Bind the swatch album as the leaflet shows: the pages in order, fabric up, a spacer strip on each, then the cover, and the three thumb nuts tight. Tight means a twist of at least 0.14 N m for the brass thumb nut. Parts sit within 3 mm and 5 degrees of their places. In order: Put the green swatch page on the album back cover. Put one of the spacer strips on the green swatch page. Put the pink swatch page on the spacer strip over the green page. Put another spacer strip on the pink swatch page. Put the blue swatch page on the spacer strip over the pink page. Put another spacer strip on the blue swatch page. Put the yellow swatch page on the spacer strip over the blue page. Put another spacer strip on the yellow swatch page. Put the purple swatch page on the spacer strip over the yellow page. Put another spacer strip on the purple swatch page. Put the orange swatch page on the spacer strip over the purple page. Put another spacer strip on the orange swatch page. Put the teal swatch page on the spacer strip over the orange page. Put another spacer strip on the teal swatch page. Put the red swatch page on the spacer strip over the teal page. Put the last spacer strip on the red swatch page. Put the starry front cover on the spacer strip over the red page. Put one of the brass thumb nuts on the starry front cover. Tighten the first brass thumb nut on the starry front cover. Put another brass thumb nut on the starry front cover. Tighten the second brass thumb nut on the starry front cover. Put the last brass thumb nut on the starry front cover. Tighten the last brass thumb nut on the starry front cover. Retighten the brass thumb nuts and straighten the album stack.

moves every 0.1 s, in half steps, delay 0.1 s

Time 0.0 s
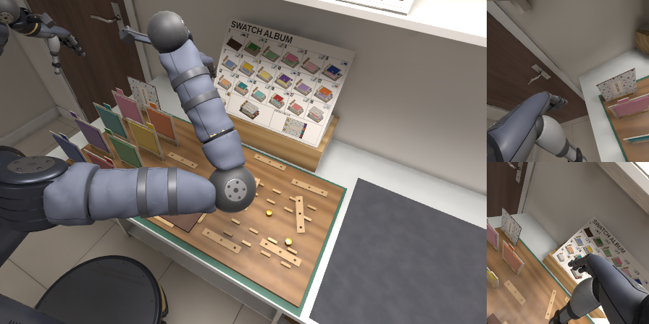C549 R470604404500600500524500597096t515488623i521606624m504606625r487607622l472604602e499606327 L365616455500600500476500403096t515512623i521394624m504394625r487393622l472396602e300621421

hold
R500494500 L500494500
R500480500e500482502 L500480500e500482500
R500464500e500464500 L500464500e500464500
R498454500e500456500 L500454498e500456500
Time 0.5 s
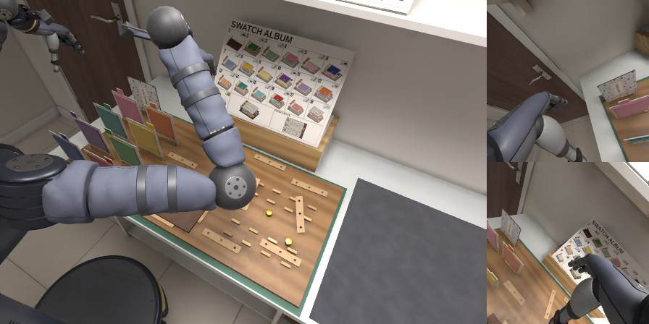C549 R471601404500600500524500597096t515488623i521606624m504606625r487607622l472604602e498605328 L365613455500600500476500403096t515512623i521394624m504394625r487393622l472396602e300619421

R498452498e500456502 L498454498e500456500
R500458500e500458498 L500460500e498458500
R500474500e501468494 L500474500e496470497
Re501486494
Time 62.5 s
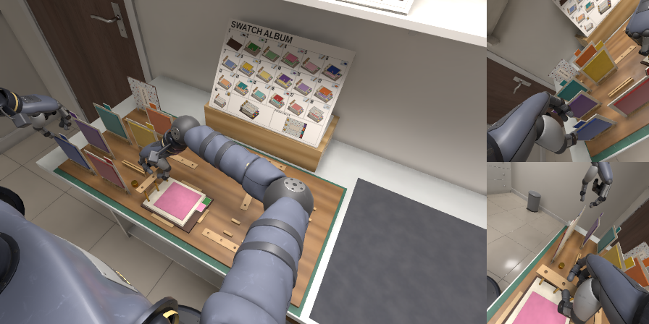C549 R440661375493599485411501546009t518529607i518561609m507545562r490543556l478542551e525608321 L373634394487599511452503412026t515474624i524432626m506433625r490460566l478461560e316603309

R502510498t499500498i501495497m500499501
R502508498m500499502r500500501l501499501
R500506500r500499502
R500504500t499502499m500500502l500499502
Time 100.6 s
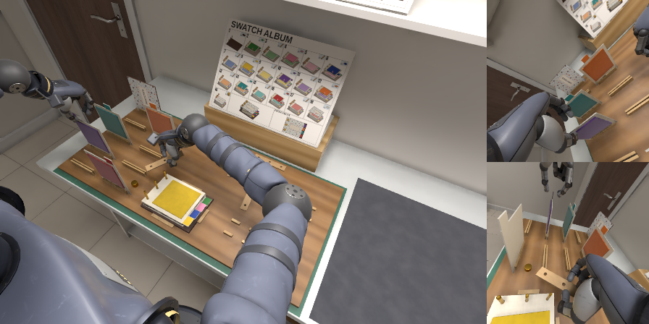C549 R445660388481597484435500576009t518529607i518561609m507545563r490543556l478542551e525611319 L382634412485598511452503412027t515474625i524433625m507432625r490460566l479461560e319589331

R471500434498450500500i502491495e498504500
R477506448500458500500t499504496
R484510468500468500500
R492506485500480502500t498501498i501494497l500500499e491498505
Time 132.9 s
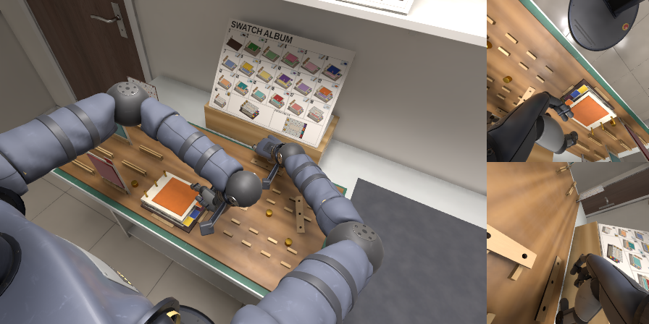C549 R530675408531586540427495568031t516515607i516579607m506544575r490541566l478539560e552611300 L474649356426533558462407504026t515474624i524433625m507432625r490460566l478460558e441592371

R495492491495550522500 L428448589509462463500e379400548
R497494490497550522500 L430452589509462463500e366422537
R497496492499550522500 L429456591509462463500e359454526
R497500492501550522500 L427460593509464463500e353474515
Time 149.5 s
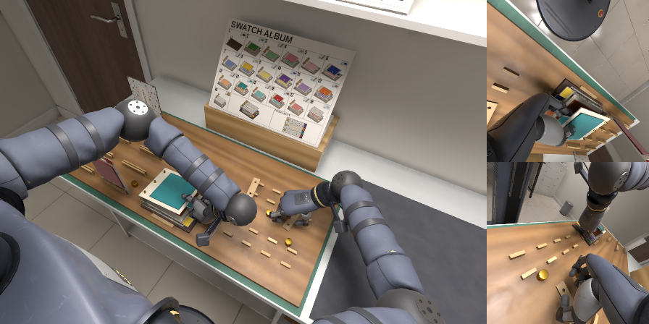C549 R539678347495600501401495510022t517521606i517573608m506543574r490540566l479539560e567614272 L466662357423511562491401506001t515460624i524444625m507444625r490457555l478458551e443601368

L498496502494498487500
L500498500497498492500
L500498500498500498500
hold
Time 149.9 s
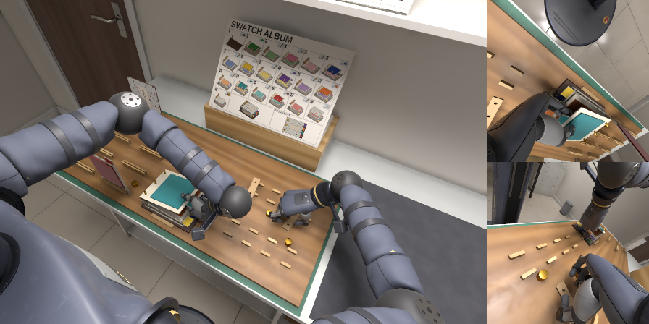C549 R539678347495600500401495510022t517521606i517573608m506543574r490540566l479539560e567614272 L465662357423519561483402509001t515460624i524444625m507444625r490457555l478458551e440598371

hold
R502496500500506500500t499497500i499504500 Lt500488496i499505499m499506497e506486499
R504492503500514500500t499495501i499506500 L500498500t500496499i500502500m500502499
R507486509498526498500 L504496499t500501500i500499500m500499500
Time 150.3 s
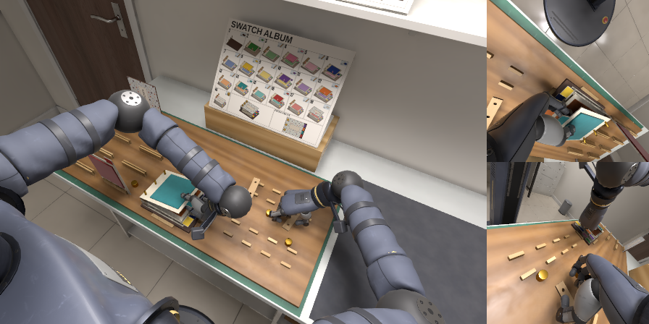C549 R539677347495600501401495513025t516519607i516575608m506543574r490540566l479539560e567614272 L465662357423519562484402510002t515461624i524444625m507444625r490457555l478458551e440597371

R510482515496536497500 L509494495t500502500i500498500m500498500
R515488520498544498500 L522494487t500503500i500497500m500497500
R517498520501546496500 L535494478t500504500i500496500m500496500e523522479
R514506516501540496500 L555494467t500509500i500491500m500491500r500502504l500502504e533538466
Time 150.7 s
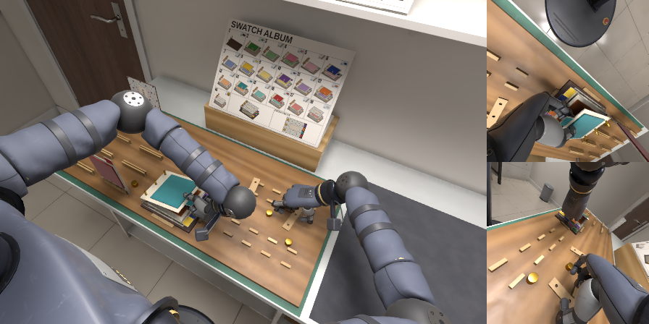C549 R542675351497600500408497540030t516516607i516578608m506543574r490540566l479539560e569613268 L469661355423519561484402510008t515464624i524441626m507441625r490457555l478458551e442596369

R511510512501532496500 L564490460t500509500r500501503l500501503e546526456
R505510507501522496500 L557478465r500502507l501502506e548492460
R502508502500514498500 L539464477500500498500r500501504l500500503e533472476
R500508500 L515462492501496494500l500500503e508472499
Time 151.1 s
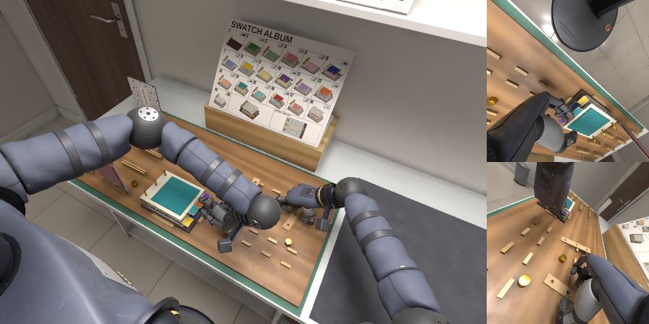C549 R544677353500600500419500559030t516516607i516578608m506543574r490540566l479539560e570613265 L481657348423519561484402510025t515473624i524433626m507433625r490459561l479460556e451600361

R498508500 L491466505499490490500r500500502l500500502e485474520
L465466518499480478500r500500502
L444464527498470467500r500500502e422460568
L431460533497464463500r500500502l500500501e406428572
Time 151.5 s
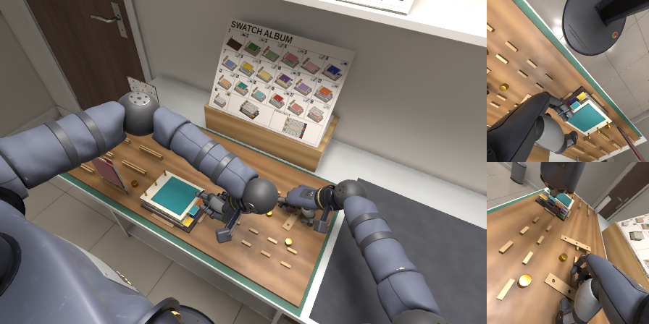C549 R544678353500600500420500560030t516516607i516578608m506543574r490540566l479539560e570613265 L477650349420529553470405508025t515473624i524433626m507433625r490460564l478460558e448594366

L425456534497462461500r500500502e388410566
L423452534497460461500l501501501e371438557
L423452536495460461500e352472549
R500502500 L424456538495460461500e342484535
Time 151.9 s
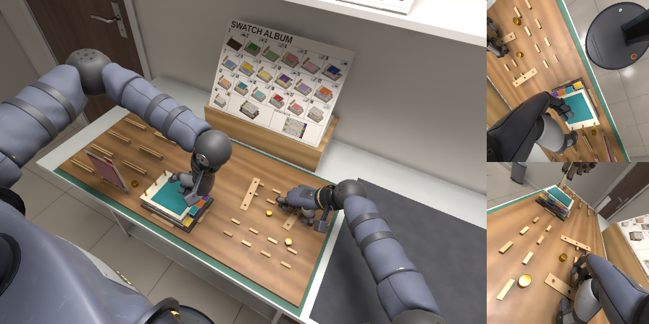C549 R544678353500600500420500560030t516516607i516578608m506543574r490540566l479539560e570613264 L461641356421554529443418497025t515473624i524433626m507433625r490460566l479461559e423579380

L424460540497460461500e340482517
L427464537497462463500
L429466535497462463500
L427472535497462463500
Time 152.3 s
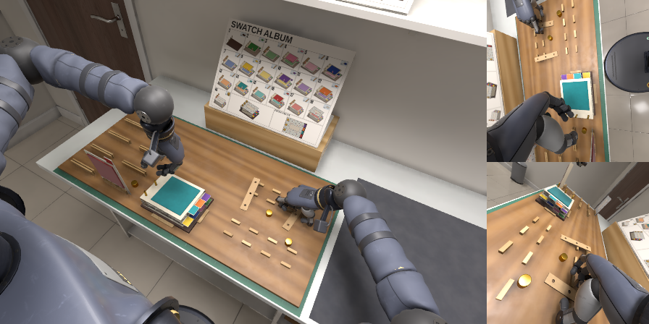C549 R544678353500600500420500560030t516516607i516578608m506543574r490540566l479539560e570613265 L446633363435576506425437479025t515473624i524433626m507433625r490460566l479461560e388576384

L427476535497462461500
L425482534497462461500
L423486534497460463500
L421494530497460463500
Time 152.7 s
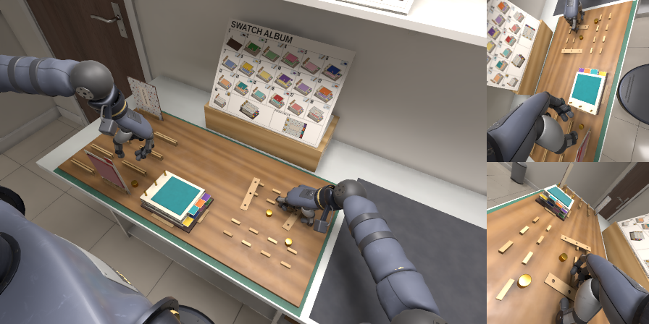C549 R544678353500600500420500560030t516516607i516578608m506543574r490540566l479539560e570613264 L431629370461592489419460457025t515473624i524433626m507433625r490460566l479461560e353579373

L422500528497462461500
L422506526497462461500
L424510526497460461500
L426514524499460464500
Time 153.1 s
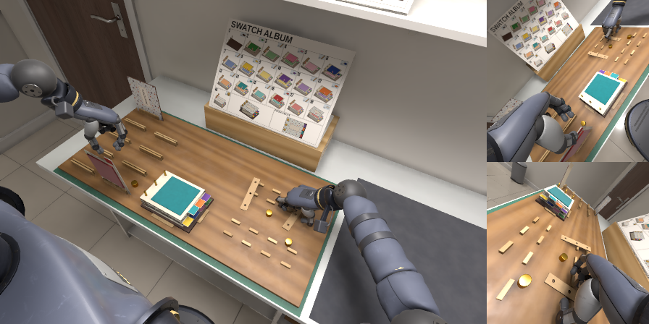C549 R544678353500600500420500560030t516516607i516578608m506543574r490540566l479539560e570613265 L415630375494598481426482435025t515473624i524433626m507433625r490460566l479461560e326583346

Re500500502 L428514523499462464500e449508368
L437514518499464466500e467512385
L450514511498470469500
L469512506499480480500
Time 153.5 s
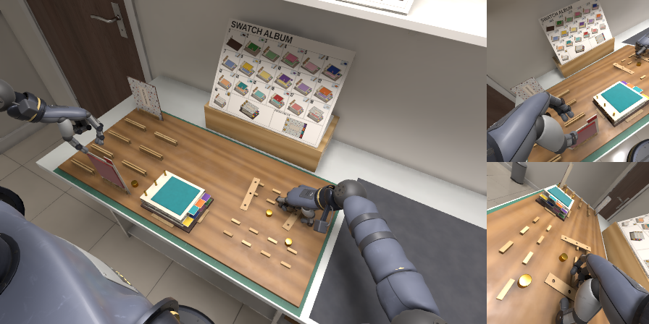C549 R544678353500600500420500560030t516516607i516578608m506543574r490540566l479539560e570613265 L401633379528594483447500415025t515473624i524433626m507433625r490460566l479461560e314585314

L485508504500486488500
hold
hold
hold
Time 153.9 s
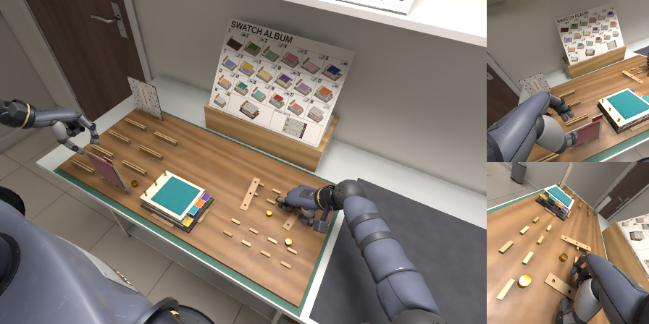C549 R544678353500600500420500560030t516516607i516578608m506543574r490540566l479539560e570613264 L399634380534593485452503412025t515473624i524433626m507433625r490460566l479461560e314585310

hold
R500510500t501504499i501495500
R500522500
R500524500i501495500
R500518500t500504500i500495500
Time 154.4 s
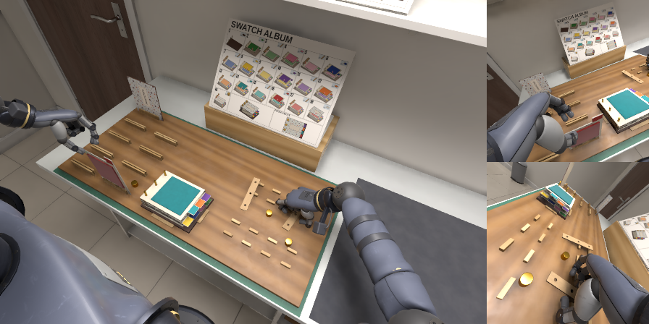C549 R544681353500600500420500560025t516519607i517574608m506543574r490540566l479539560e569614265 L399634380534593485452503412025t515473624i524433626m507433625r490460566l479461560e314585310

R500508500i500495500
Ri500495500
R500502500t501502500i501495500
Rt501503500i501495500
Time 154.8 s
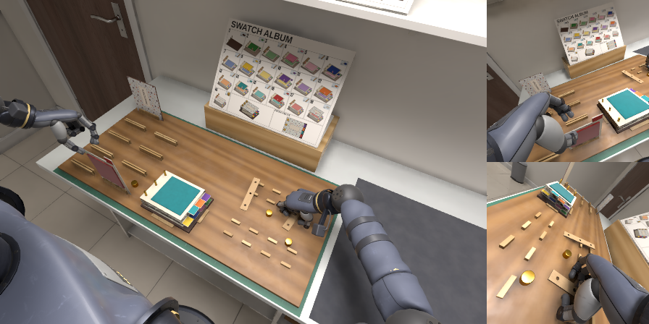C549 R544683353500600500420500560018t516522607i517568608m506543574r490540566l479539560e569616265 L399634380534593485452503412025t515473624i524433626m507433625r490460566l479461560e314585310

Rt501504500i501495500
Rt500504500i500495500
Rt500504500i500495500
Ri500495500
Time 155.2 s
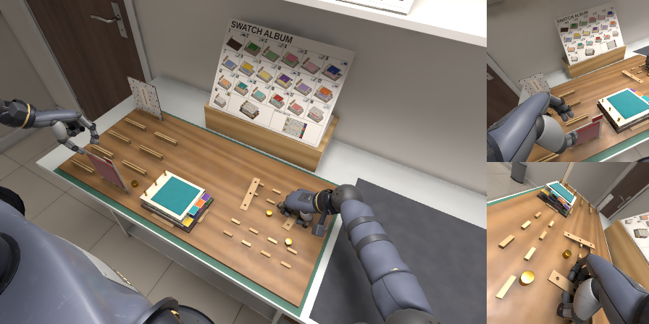C549 R544683353500600500420500560011t517527607i518563608m506543574r490540566l479539560e569616265 L399634380534593484452503412025t515473624i524433626m507433625r490460566l479461560e314585310

Rt500503499i500495500
Rt500500499i500498499
Rt501503498i501497498m500500498r500500498l500500498
Rm500500497r500500497
R502498498t500504499i501495498m500500497l501500497
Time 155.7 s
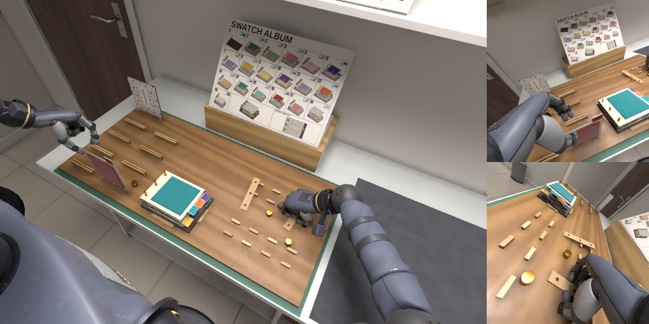C549 R544683353500600500420500560009t517529606i518562608m506543573r490540565l478539559e569616265 L399634380534593484452503412025t515473624i524433626m507433625r490460566l479461560e314585310

R500494498t500504498i501493497m500500497r500500497
R498484502t500504498m500500497r500500497l501501497e506486501
R494472503t500505497i501492496m500500497
R477458503500500502500t500506497i501491496m500500497r500500497l500500498
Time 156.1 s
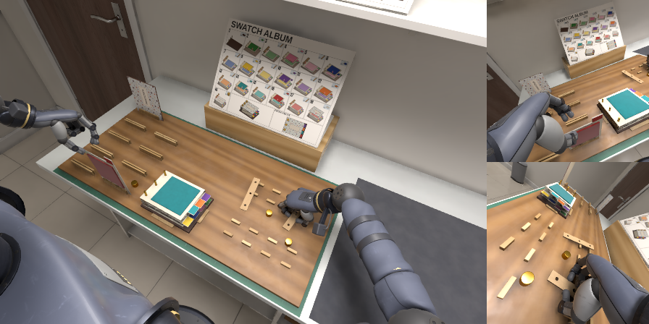C549 R544681353500600500420500560008t518529607i518562608m506544569r490540561l479540555e569614265 L399634380534593484452503412025t515473624i524433626m507433625r490460566l479461560e314585310

R453450504499498504500m500500497l500500498
R428448509499496506500
R407452516497494506500m500500497r500501498l500501498 L498500500
R395458518497494504500
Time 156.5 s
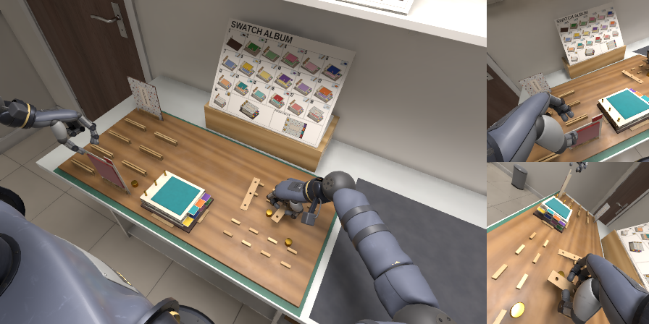C549 R532670354497600500419498558008t518529607i518562608m506544566r490540559l479540553e570611266 L399634380534593485452503412025t515473624i524433626m507433625r490460566l479461560e314585310

R391468518497494504500e487494549
R386474519498494502500m500501499r500501499l500501499
R384478523498496502500
R382484525500496502500
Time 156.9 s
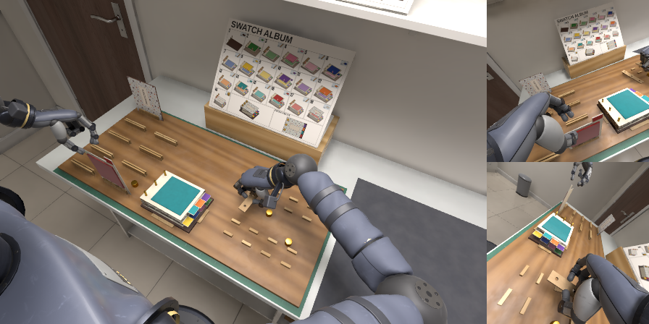C549 R507663358495600497416498555009t518529607i518562608m506544563r490541557l478541552e567610276 L399634380534593485452503412025t515473624i524433626m507433625r490460566l479461560e314585310

R384488523500496502500m500501499r499501499
R384492523498496500500e456500573
R382494523498496500500
R382494521500496500500
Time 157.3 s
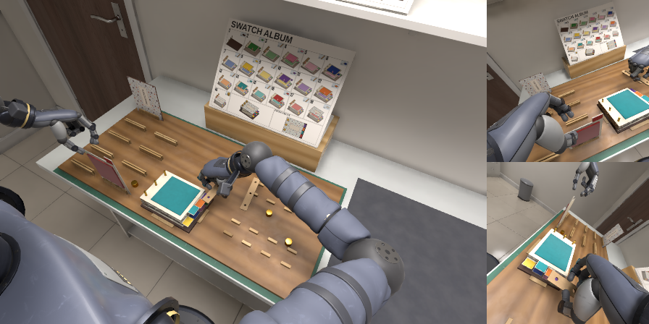C549 R482661363495600496415498552009t518529608i518562608m506545562r490542556l478542551e558612292 L399634380534593485452503412025t515473624i524433626m507433625r490460566l479461560e314585310

R382494521500496500500
R384494519
R384496519500498498500
R395500516500498498500e424496556
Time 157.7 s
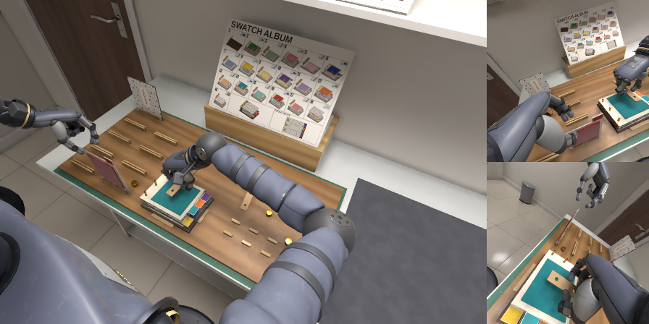C549 R456660367496600495413499550009t518529608i518562608m506545562r489542556l478542551e544613307 L399634380534593485452503412025t515473624i524433626m507433625r490460566l479461560e314585310

R409506516498498500500
R434508513500498500500
R459506507500498500500
R482506502
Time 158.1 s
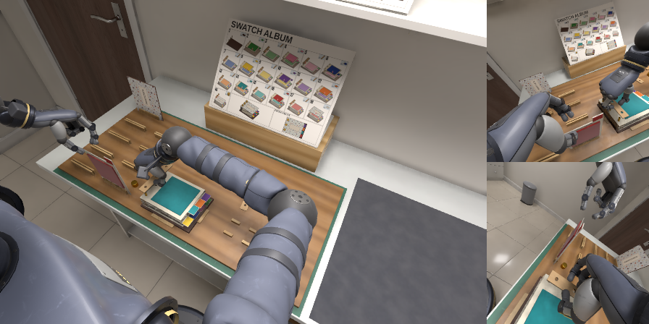C549 R438661370497600494413500548009t518529608i518562608m506545562r489542556l478542551e528613317 L399634380534593484452503412025t515473624i524433626m507433625r490460566l479461560e314585310

R496508499
R502508500
R502506500
R502504500
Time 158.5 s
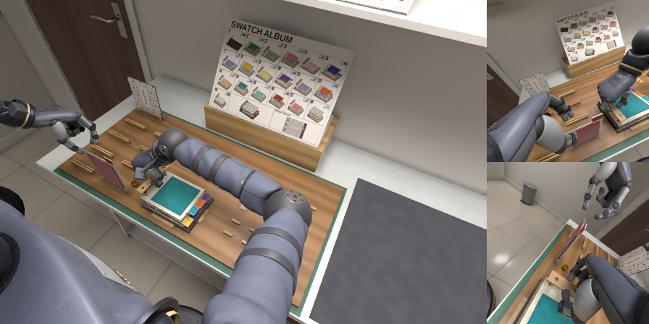C549 R437663371497600494412500548009t518529608i518561608m506545562r489542556l478542551e526614318 L399634380534593484452503412025t515473624i524433626m507433625r490460566l479461560e314585310

R502504500
hold
R500500498t499506496
hold
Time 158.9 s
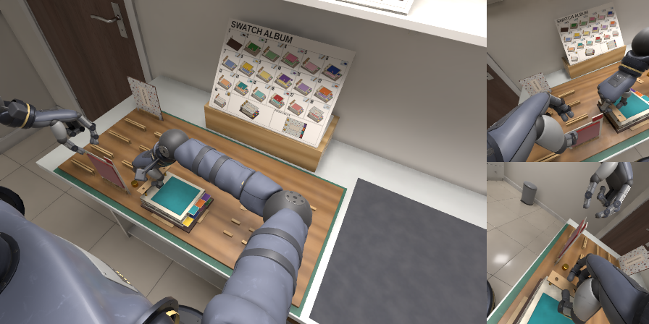C549 R437663371497600494412500548009t518529608i518562608m506545562r489542556l478542551e526614318 L399634380534593484452503412025t515473624i524433626m507433625r490460566l479461560e314585310

hold
R500504500499496496500 L500514500
R500508500497494494500 L500530498502502498500
R500510500 L500548500
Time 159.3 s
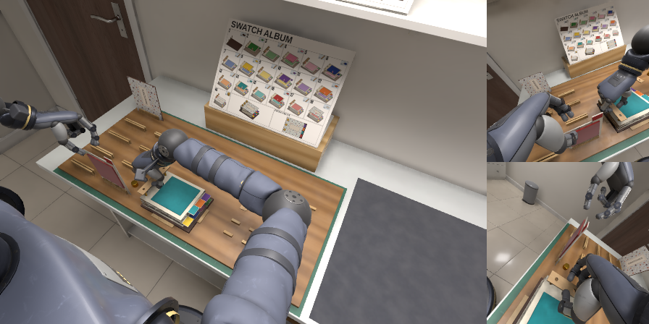C549 R437664370499600493412502547009t518529607i518562608m506545562r489542556l478542551e525614318 L399636380534593485452503412025t515473624i524433626m507433625r490460566l479461560e314584310

R500508500e498502500 L498558500e500502512
R500508500e498500502 L500548500e502504512
R500506500 L502530498e501500508
R498506498 L502514498e501498506
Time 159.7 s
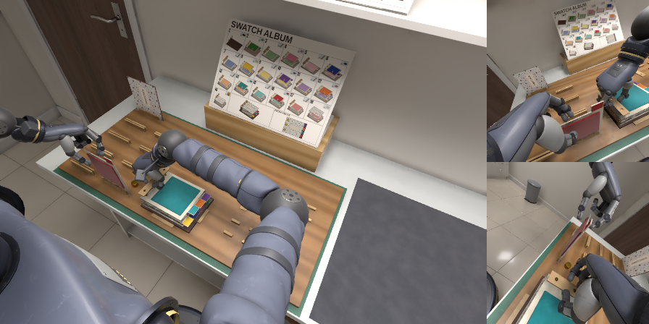C549 R437666371500600492411503546009t518529607i518562608m506545562r489542556l478542551e524614318 L399647380535593485451504413025t515473624i524433626m507433625r490460566l479461560e314584313

R498506498 Le502504502
R500508500
R502508500
L500500500
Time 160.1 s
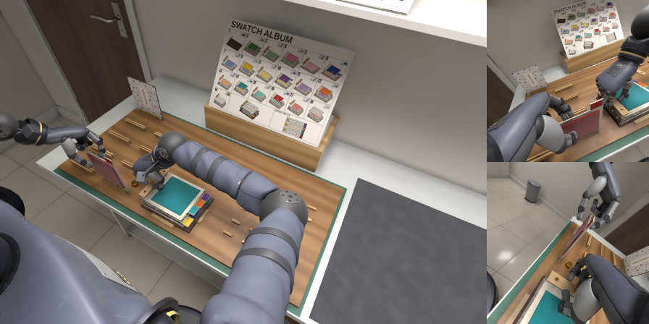C549 R437668370500600492411503546009t518529607i518562608m506545562r489542556l478542551e524615318 L399648380535593485451504413025t515473624i524433626m507433625r490460566l479461560e314585313

hold
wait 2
R500504500t499509495i502488494 Lt500496500i500506500m499505500
R500508500500502500500
R500514498 Li500506500m500505500
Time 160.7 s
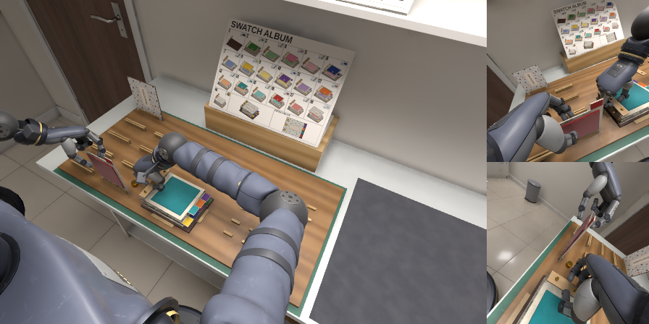C549 R437668370500600492411503546009t518529607i518562608m506545562r489542556l478542551e524615318 L399648380535593485451504413024t515473624i524434626m507434625r490460566l479461560e314585313

R500516498 Lt500497500i500506500m500505500
R500512500 Lt500497500i500506500m500505500
Lt500497500i500506500m500505500
Lt500497500i500506499m500505500
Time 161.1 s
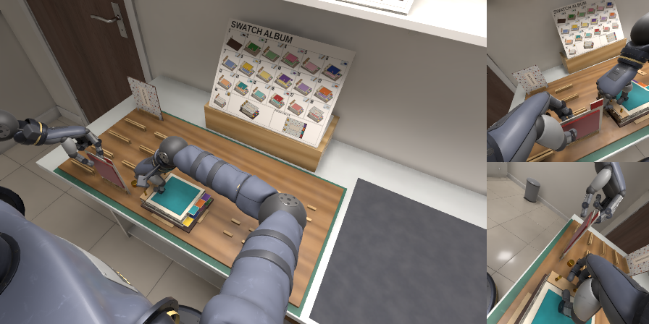C549 R437671370500600492412503547009t517529607i518562609m506545562r489543556l478542551e524617318 L399648380535593485451504413010t515468624i524443626m506441625r490460566l479461560e314585313

Lt500497500i499501499m500505500
Lt500496500m500501500
hold
Ri502489494r500501500 Lt500496500m500499499
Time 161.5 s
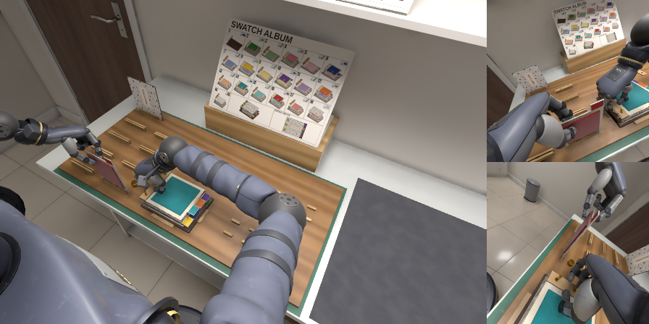C549 R437671370500600492412503547009t517529607i518562609m506545562r489543556l478542551e524617318 L399648380535593485451504413005t515464624i524444625m506444626r490460566l479461560e314585313

Rt500504498i501495498 Lt500496500
Rt500499500i500501500r500499500 Lt499500500m500502499
Rt500498500i500502500r500499500 Lt500494498i499504499m500506498r500500499l500500499
Rt500496500i500503500 Lt501487495i499508497m499509496r500500497l500500497
Rt499495501i499504500 Lt502483493i498509497m499510496
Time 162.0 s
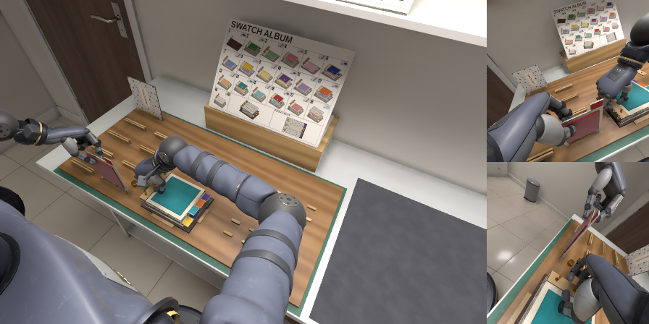C549 R437671370500600492412503547010t517529607i518562609m506545562r489542556l478542551e524617318 L399648380535593485451504413003t515462624i523443625m506444625r490460566l479461559e314585313

Rt499493500i499507499m500499504r500499502l500499502 Lm499509496r500500497l501500497
Rt499494500i499505499m500499506r500499505l501498505 Li499508497r500500497l501499497
Rt500494500m500500506r500499507l501497504 Li499508497
Rm500500506l500499505 Lr500500497l500500498
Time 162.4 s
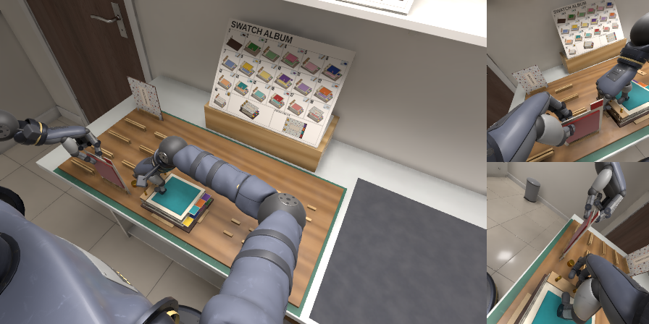C549 R437671370500600492412503547017t517525606i517569608m506544566r490541558l478540553e523617318 L399648380535593485451504413000t515460623i523445625m506445625r490460562l479461556e314585313

Rm500500505r500499505 Lr500500497l500500498
R502498498m500499505r500500502l500500503
R504494499t500496501m500500502r500500502 Lr500499497l500499498
R504482499m500500502 L500486500
